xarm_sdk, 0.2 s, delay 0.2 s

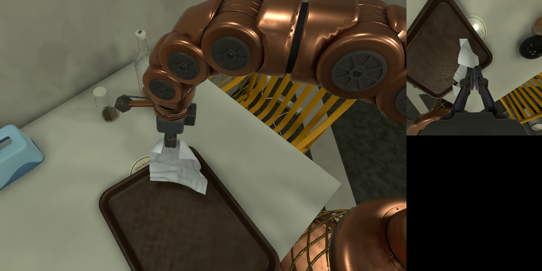R 605 276 187, 6 5 -100, 70 -72 0, 2. Camera 349 450 718, 35 -38 -86, -70 -71 4
arm.set_servo_cartesian([605.4, 276.2, 187.2, 179.8, -4.6, 44.1])
arm.set_gripper_position(16)

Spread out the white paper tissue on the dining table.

arm.set_servo_cartesian([567.3, 238.9, 184.5, 179.7, -3.1, 54.1])
arm.set_gripper_position(42)
